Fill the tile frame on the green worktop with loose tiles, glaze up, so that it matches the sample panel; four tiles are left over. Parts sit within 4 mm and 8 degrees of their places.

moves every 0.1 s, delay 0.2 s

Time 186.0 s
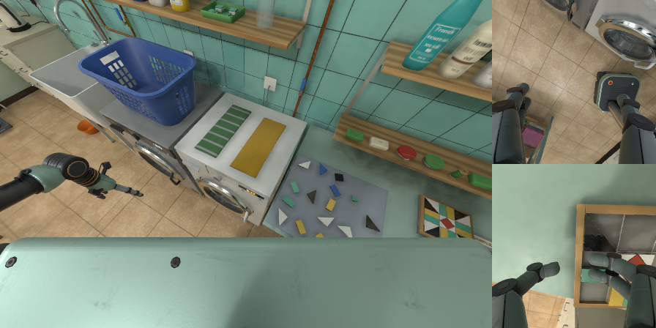C560 R681689239500600498598500481037t500472630i512527631m488527631e633569223 L372661312496600500600504499126t500575645i512426647m488426647e360566242

R483498551500509500500
R481499549500510500500
R480499549501510500500
R479499547500510500500
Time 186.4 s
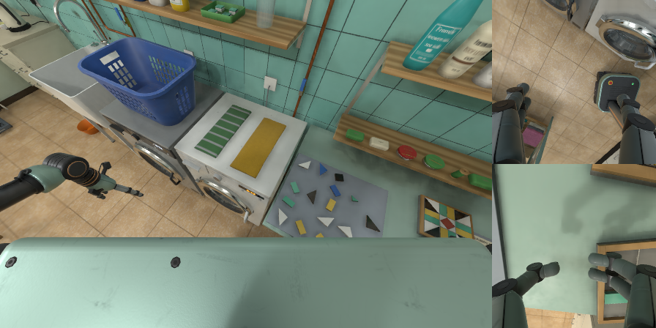C560 R674689261500600498595499467037t500472630i512527631m488527631e635567230 L372661312496600500600504499126t500575645i512426647m488426647e360566242

R478500547500510500500
R477501547500510500500
R475501546501510500500
R474500546501510500500
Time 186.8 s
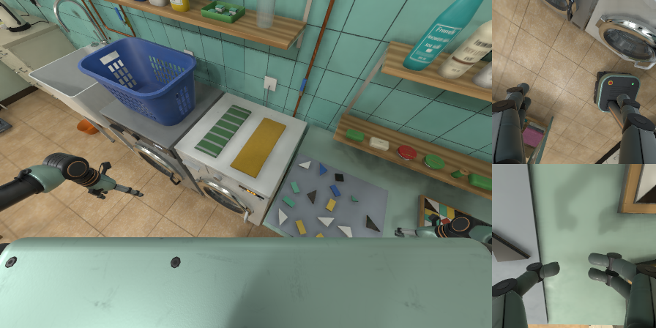C560 R667689278499600498590499456037t500472630i512527631m488527631e634573231 L372661312496600500600504499126t500575645i512426647m488426647e360566242

R473500545500510500500
R471501546500510500500
R470501545500510499500
R469500545500510499500
